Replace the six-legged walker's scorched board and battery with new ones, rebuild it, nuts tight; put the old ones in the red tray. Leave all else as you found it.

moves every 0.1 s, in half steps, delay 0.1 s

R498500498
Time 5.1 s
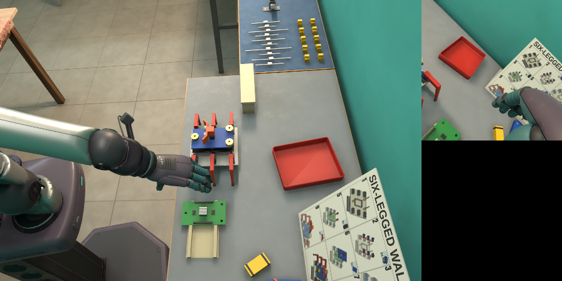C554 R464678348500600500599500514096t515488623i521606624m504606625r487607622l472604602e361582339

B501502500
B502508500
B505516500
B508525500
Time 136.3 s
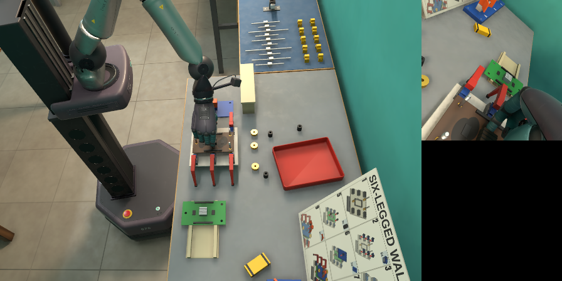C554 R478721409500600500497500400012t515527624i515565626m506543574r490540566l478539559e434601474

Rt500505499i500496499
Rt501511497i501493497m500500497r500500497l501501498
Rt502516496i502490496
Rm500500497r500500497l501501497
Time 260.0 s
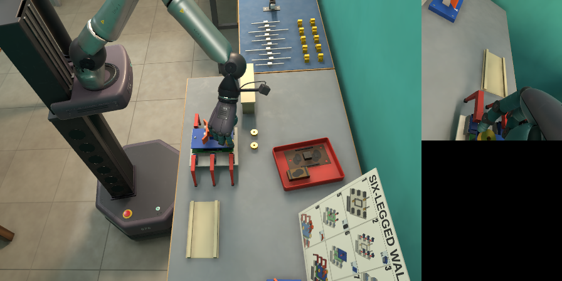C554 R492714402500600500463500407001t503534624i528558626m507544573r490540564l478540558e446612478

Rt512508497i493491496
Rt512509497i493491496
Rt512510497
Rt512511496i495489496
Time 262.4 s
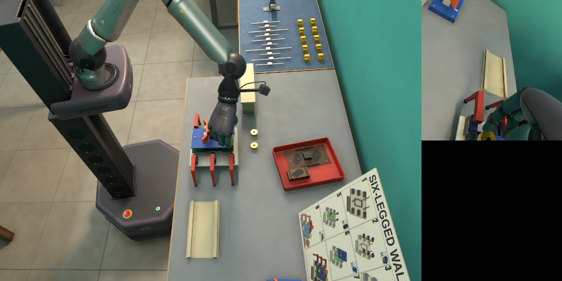C554 R492715402500600500463500407006t507531624i519562626m507544573r490540564l478540558e446612478

hold
Rt508497500i497503500
Rt508494501i497506500
Rt506495501i499505500
Rt496498500i506502500
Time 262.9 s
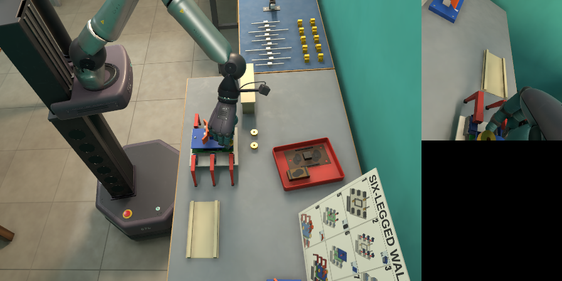C554 R492715402500600500463500407012t514527624i515565626m507544573r490540564l478540558e446612478

Rt487502500i512498500
Rt484506500i514494500
Rt489508500i510492500
Rt498510500i502491499
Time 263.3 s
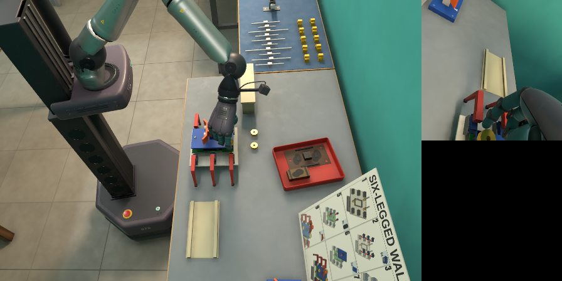C554 R492714402500600500463500407014t507526624i524566626m507544573r490540564l478540558e446612478

Rt507512499i496488497
Rt510513498i493487496
Rt511507499i494491497
hold
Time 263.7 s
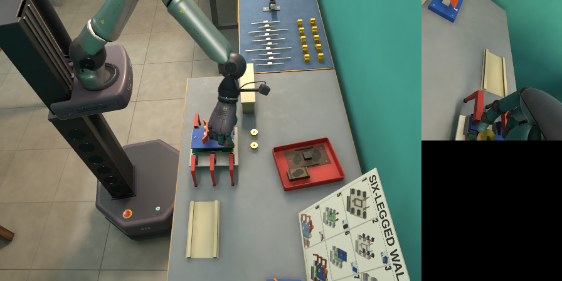C554 R492715402500600500463500407000t502535624i529557625m507544573r490540564l478540558e446612478

Rt511507499i494492497
Rt512508498i494491496
Rt512508497i493491496
Rt513509497i494491496
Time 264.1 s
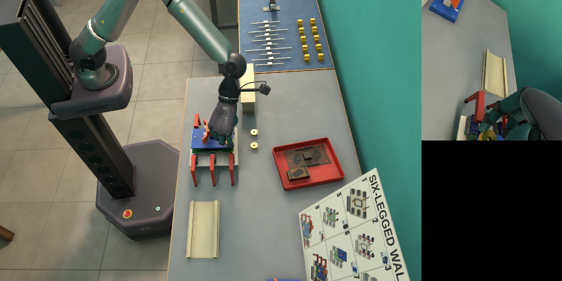C554 R492714402501600500463500407003t505533624i525559626m507544573r490540564l478540558e446612478

Rt513510496i494490496
Ri496489496
Rt511512496
Rt508498500i497502500
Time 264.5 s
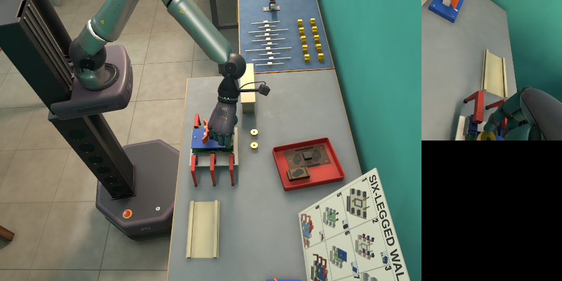C554 R492715402500600500463500407007t508531623i518562626m507544573r490540564l478540558e446612478

Rt508495500i497505500
Rt507495500i498505500
Rt499497500i503503499
Rt490500501i510499500
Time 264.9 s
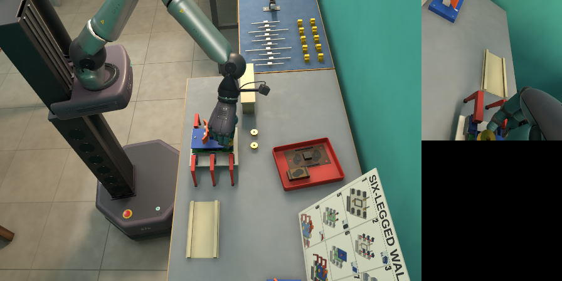C554 R492714402500600500463500407014t516526623i515566626m507544573r490540564l478540558e446612478

Rt484505500i514495500
Rt486508500i513493500
Rt494509499i506492499
Rt504511499i498490498
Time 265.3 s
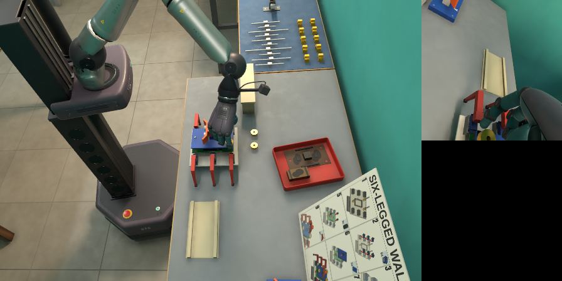C554 R492714402500600500463500407012t504527624i527564626m507544573r490540564l478540558e446612478

Rt509512499i493487497
Rt511508500
Ri494491497
Rt511507499
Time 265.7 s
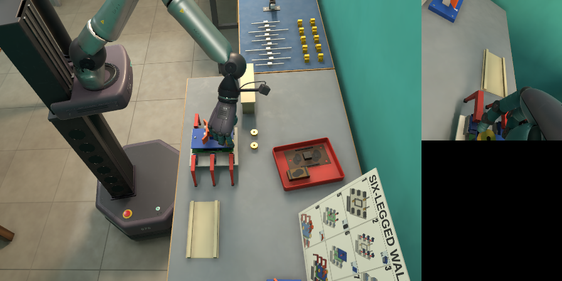C554 R492714402500600500463500407000t502535624i528557625m507544573r490540564l478540558e446612478

Rt511508498i494492496
Rt512508497i494492496
Rt512509497i494491496
Rt512509497i494491496
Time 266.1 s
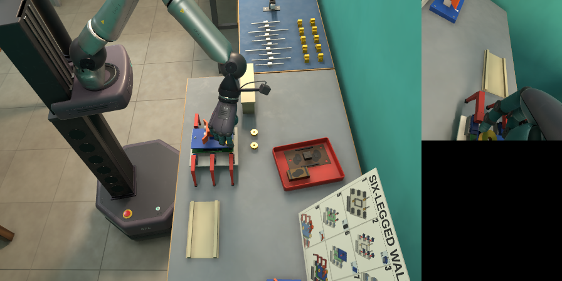C554 R493714402501600500463500407003t505533624i525559626m507544573r490540564l478540558e446612478

Rt512510497i494490496
hold
Rt507498500i496501500
Rt507496500i498504500
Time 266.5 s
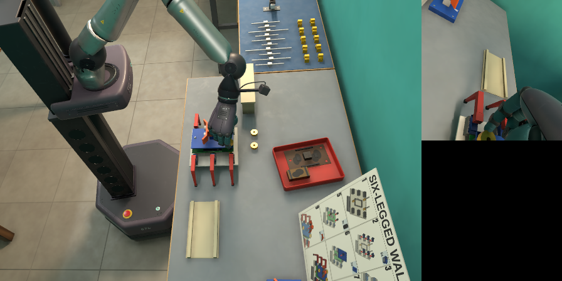C554 R492715402500600500463500407007t509531624i518562626m507544573r490540564l478540558e446612478

Rt506494500i498505500
Rt500497500i501503500
Rt492499500i507500500
Rt487504500i513496500
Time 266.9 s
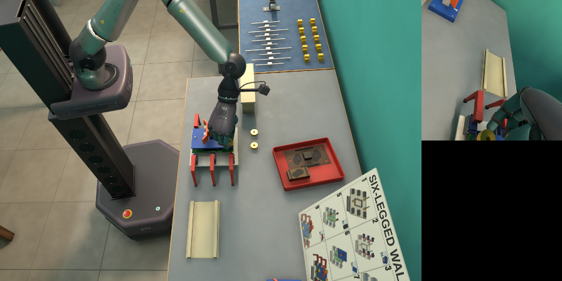C554 R492714402500600500463500407015t515526624i515567626m507544573r490540564l478540558e446612478

Rt486507500i513493500
Rt492508500i508493500
Rt500510500i500491499
Rt508512499i495488497
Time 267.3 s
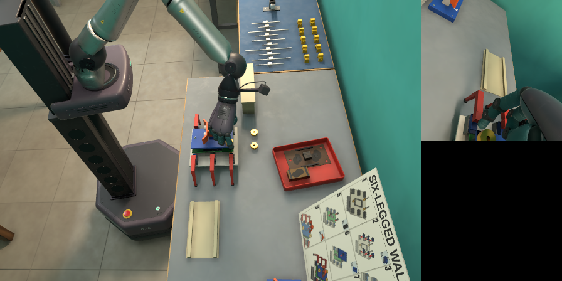C554 R492715402500600500463500407009t501529624i529562626m507544573r490540564l478540558e446612478

Rt510512498i493487496
Rt511507499i495491497
hold
Ri495492497
Rt510507499
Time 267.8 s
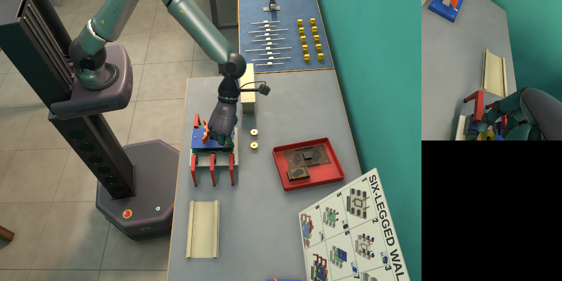C554 R492715402500600500463500407001t503534624i528557626m507544573r490540564l478540558e446612478

Ri495491496
Rt510508498i495491496
hold
Rt510509498
Ri496491496
Rt501498500i500502500
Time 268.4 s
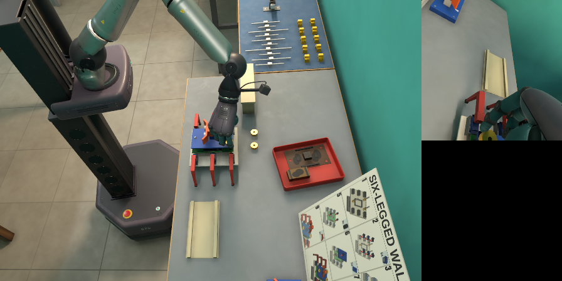C554 R492715402501600500463500407004t505533624i525560626m507544573r490540564l478540558e446612478

Rt499495500i502505500
Rt498496500
Rt496498500i503501500
Rt495501500i504498500
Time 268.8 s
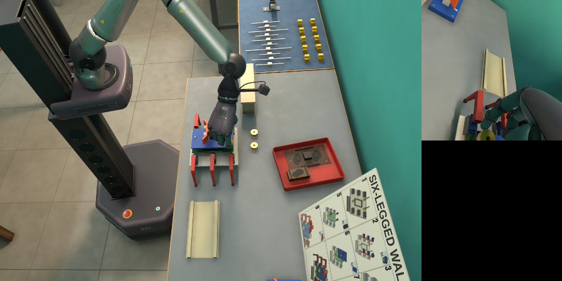C554 R492714402500600500463500407010t505529624i526564626m507544573r490540564l478540558e446612478

Rt495504500i505496500
Rt496505500i503496500
Rt501506500i500494499
Rt507509499i495490498
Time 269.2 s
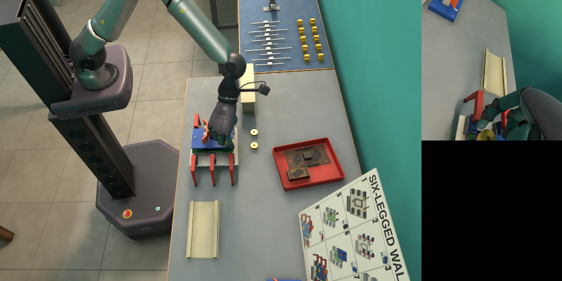C554 R492714402500600500463500407006t499531624i531561626m507544573r490540564l478540558e446612478

Rt511512498i493488496
Rt511507499i494491497
hold
hold
Ri496492497
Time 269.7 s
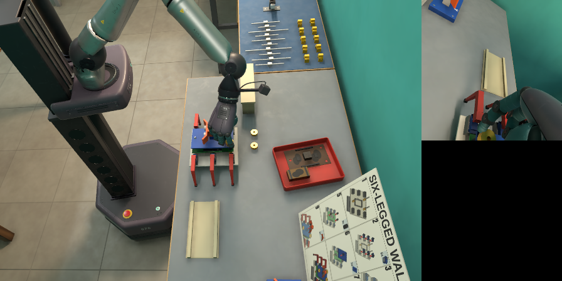C554 R492715402500600500463500407001t503534624i527557626m507544573r490540564l478540558e446612478

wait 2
Rt510508499i496492497
hold
Rt509508499
Rt506510498i496490496
Rt502505499i499496498
Rt497498500i502502500
Rt497496500i503504500
Rt500495500i499506500
Rt506493500i494507500
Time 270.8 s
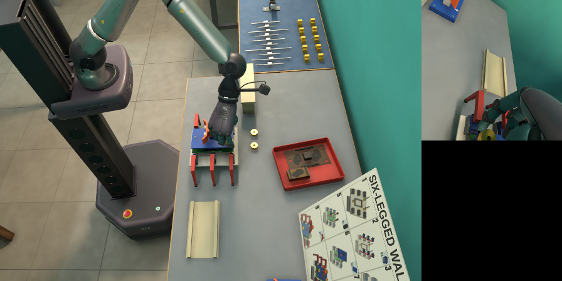C554 R492715402500600500463500407005t502532624i529560626m507544573r490540564l478540558e446612478

Rt511494500i489506500
Rt512495500i489504500
Rt498501500i501499500
Rt501501500i499501500m500500501r500500501l500499501
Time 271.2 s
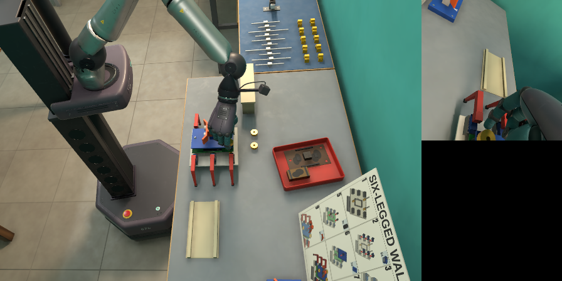C554 R492714402500600500463500407015t511525624i519567626m507544573r490540564l478540558e446612478

Rt503500500i497501500m500500502r500500502
Rt506507500i494498500l501499501
Rt503506500
Rt501505500i499495500
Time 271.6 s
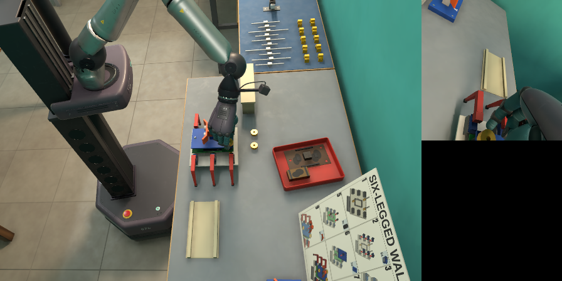C554 R492714402500600500463500407014t514527624i516568626m507544574r490540566l478539559e446612478

Rt501501499i500497499
Rt501505498i501493498m500500499r500500499l500500499
Rt501510497i501489497m500500497r500500497l500500497
Rt501513497i501488497
Rm500500497r500500497
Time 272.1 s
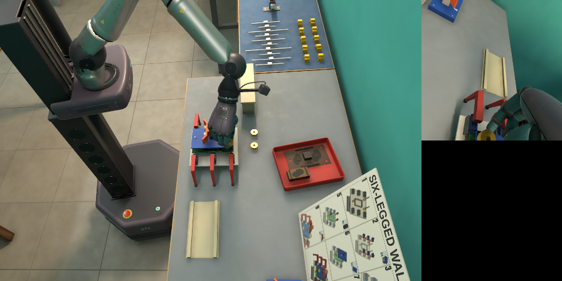C554 R492715402500600500463500407010t515529624i515565625m507544573r490540565l479539558e446612478

Ri502489497m500500497r500500497l501501498
Rm500500497l501501498
Rm500500497r500500497l501501498
Rm500500497r500500497l500500498
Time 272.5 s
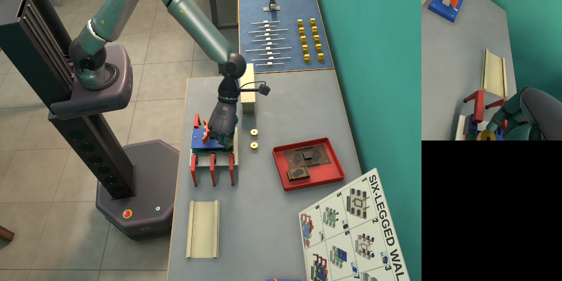C554 R492715402500600500463500407010t514530624i515565626m507544569r490540561l479540555e446612478

hold
Rm500500497r500501497l500500498
hold
Rm500500497l500501498
hold
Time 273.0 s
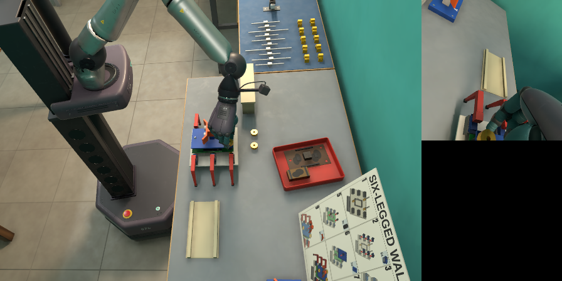C554 R492715402500600500463500407010t514530624i515565626m507544565r490541557l479540552e446612478

Rm500501498r499501499
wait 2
Rt501507498i501493498m500499501r500499501l500500501
Rt500496500i500504500m500499503r501499502l500499502
Rt498495500i501505500r501499503
Rt493497500i506503500m500500503r500500503l501499502
